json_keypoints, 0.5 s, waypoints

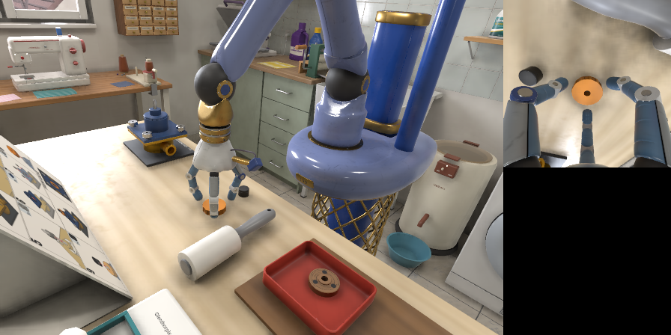R 485 -3 25, 0 0 -100, 99 -12 0, 66, tips 0 -41 146, 36 20 146, -35 21 147. Base. Camera 801 448 410, -60 -64 -48, -75 65 6
{"arm": {"points": [485.2, -2.9, 144.6, 442.3, 1.8, 24.8, 527.2, -8.6, 24.5], "thumb": [0.0, -40.6, 146.3], "index": [35.7, 20.2, 146.4], "middle": [-35.1, 20.7, 146.8]}, "base": [0.0, 0.0, 0.000]}

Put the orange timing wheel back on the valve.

{"arm": {"points": [484.8, -2.9, 137.1, 442.8, 1.7, 17.2, 526.2, -8.4, 17.0], "thumb": [0.0, -38.6, 146.3], "index": [33.8, 19.2, 146.4], "middle": [-33.1, 19.2, 146.8]}, "base": [0.0, -0.1, 0.000]}
